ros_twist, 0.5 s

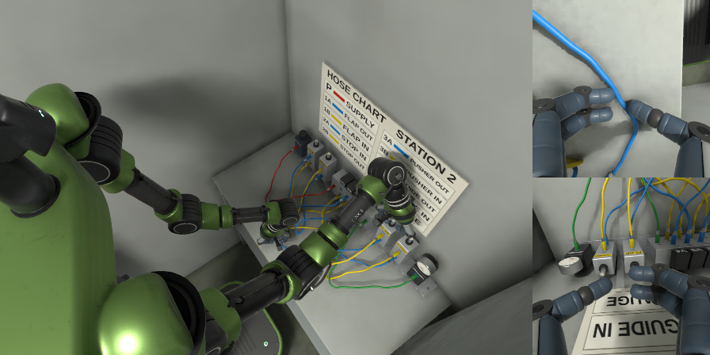R 685 -188 289, 9 0 -100, 0 100 0, 18, tips 0 -18 130, 12 16 131, -12 17 131. L 403 77 3, 4 -1 -100, -95 30 -4, 15, tips 0 16 129, 12 -16 131, -12 -16 130. Base. Camera 212 -380 1277, 22 48 -85, 83 -54 -10

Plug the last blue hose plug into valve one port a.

right_twist: {linear: {x: 0.000, y: 0.000, z: 0.000}, angular: {x: 0.00, y: 0.00, z: 0.00}}
right_gripper: {position: 0.017}
right_thumb: {thumb_x: 0.000, thumb_y: 0.000, thumb_z: 0.000}
right_index: {index_x: 0.000, index_y: 0.000, index_z: 0.000}
right_middle: {middle_x: 0.000, middle_y: 0.000, middle_z: 0.000}
left_twist: {linear: {x: -0.003, y: 0.061, z: 0.001}, angular: {x: 0.00, y: -0.02, z: 0.07}}
left_gripper: {position: 0.014}
left_thumb: {thumb_x: 0.000, thumb_y: 0.000, thumb_z: 0.000}
left_index: {index_x: 0.000, index_y: 0.002, index_z: -0.001}
left_middle: {middle_x: 0.000, middle_y: 0.000, middle_z: 0.000}
cmd_vel: {linear: {x: 0.000, y: 0.000}, angular: {z: 0.000}}
